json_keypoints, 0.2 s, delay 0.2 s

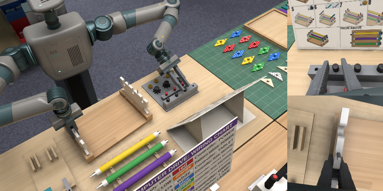R 521 -128 941, 0 -1 -100, -16 99 -1, 12. L 539 475 931, 79 21 -57, 26 -97 0, 32. Base. Camera 1225 -96 1902, -59 28 -76, 49 87 -6
{"right": {"points": [520.8, -126.4, 1060.7, 523.6, -143.6, 940.9, 518.4, -112.1, 940.5]}, "left": {"points": [443.8, 449.1, 999.9, 545.7, 449.3, 931.4, 532.1, 499.8, 931.3]}, "base": [0.0, 0.0, 0.000]}

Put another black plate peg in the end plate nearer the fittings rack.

{"right": {"points": [519.3, -125.9, 1060.9, 521.4, -135.7, 940.9, 518.1, -115.6, 941.0]}, "left": {"points": [444.3, 450.6, 987.1, 546.1, 450.7, 918.5, 532.5, 501.2, 918.4]}}
